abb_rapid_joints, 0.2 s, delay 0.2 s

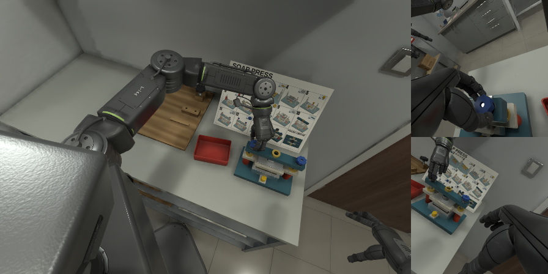R joints 61 54 -47 98 94 -69 -4, 543 -189 250, -10 26 -96, 72 68 12, 81, tips 13 -10 103, 18 89 104, 3 90 105, -11 90 102, -24 88 86. L joints 92 42 -101 78 130 -72 -80, 535 166 172, 0 0 -100, 28 96 0, 25, tips 13 -21 104, 20 -59 105, 5 -59 105, -8 -35 47, -18 -34 43. Torso joints 788. Base. Camera 187 -57 753, 29 47 -83, 88 -47 4
T_ROB_R: MoveAbsJ [61.5,53.8,-47.0,98.1,94.3,-68.6,-4.2], vmax, fine, tool0;
T_ROB_R: g_MoveTo 80.6;
T_ROB_R: Set_thumb [12.6,-10.3,103.3];
T_ROB_R: Set_index [17.7,89.0,104.3];
T_ROB_R: Set_middle [3.3,89.5,105.3];
T_ROB_R: Set_ring [-10.5,89.9,102.2];
T_ROB_R: Set_little [-23.6,87.9,85.7];
T_ROB_L: MoveAbsJ [92.5,42.4,-101.0,77.6,130.3,-71.8,-80.2], vmax, fine, tool0;
T_ROB_L: g_MoveTo 25.4;
T_ROB_L: Set_thumb [13.4,-20.9,103.9];
T_ROB_L: Set_index [20.2,-58.7,105.4];
T_ROB_L: Set_middle [5.4,-59.0,105.0];
T_ROB_L: Set_ring [-7.9,-34.8,47.5];
T_ROB_L: Set_little [-18.0,-33.8,43.3];
Set_torso [788.2];
Set_base [0.0,0.0,0.0];

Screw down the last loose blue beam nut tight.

T_ROB_R: MoveAbsJ [61.7,53.9,-47.0,98.3,94.4,-68.7,-3.9], vmax, fine, tool0;
T_ROB_R: Set_thumb [12.5,-10.3,103.3];
T_ROB_L: MoveAbsJ [99.0,41.1,-111.6,77.6,138.5,-68.2,-84.2], vmax, fine, tool0;
T_ROB_L: g_MoveTo 28.6;
T_ROB_L: Set_thumb [13.2,-18.9,104.0];
T_ROB_L: Set_index [20.3,-59.9,105.1];
T_ROB_L: Set_middle [5.4,-60.0,105.0];
T_ROB_L: Set_ring [-8.0,-34.4,48.0];
T_ROB_L: Set_little [-17.7,-33.9,43.4];
Set_torso [786.7];
Set_base [0.1,0.1,0.0];
